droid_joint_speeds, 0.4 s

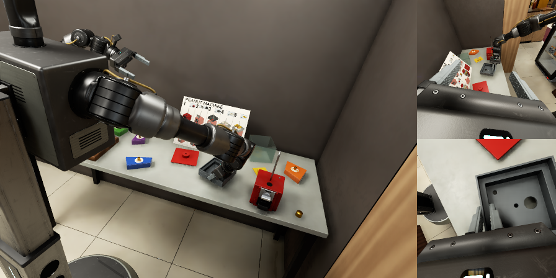R joints 55 37 -80 42 -57 25 9, 565 -350 46, 8 56 -82, 99 -14 0, 16. L joints 65 42 -48 113 -50 10 -120, 537 71 498, 18 -93 -31, -95 -8 -31, 110. Torso joints 879. Base. Camera -322 -671 841, 79 33 -52, 45 -88 13

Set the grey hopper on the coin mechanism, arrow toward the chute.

[-0.14, 0.27, 0.50, 0.85, 0.02, -0.59, 0.75, 1.00, 0.00, 0.00, 0.00, -0.01, 0.00, 0.01, -0.01, 0.00, 0.000, 0.000, 0.000, 0.000]
